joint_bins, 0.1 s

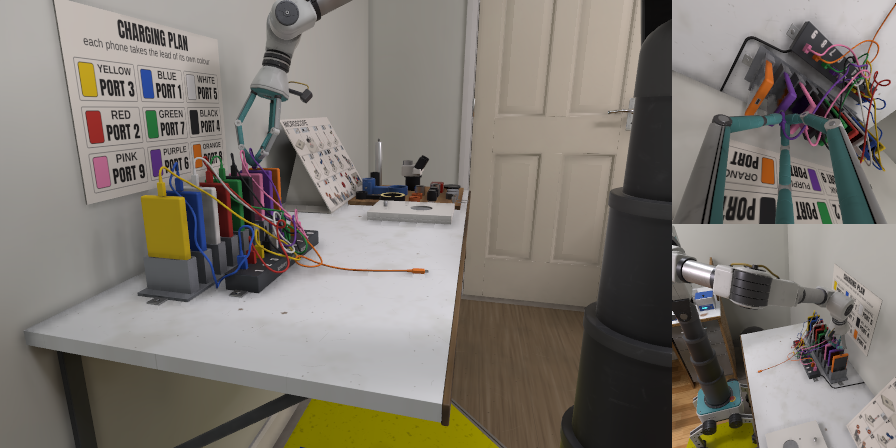R joints 88 47 -115 80 103 -47 -67, 682 -305 183, 19 26 -95, -9 97 25, 0, tips 0 -9 195, 3 3 199, -3 4 198. Torso joints 514. Base. Camera 214 562 286, 30 -92 -25, -95 -30 -2

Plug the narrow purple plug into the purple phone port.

128 128 128 128 128 128 128 98 128 128 128 128 128 128 128 128 128 128 128 128 128
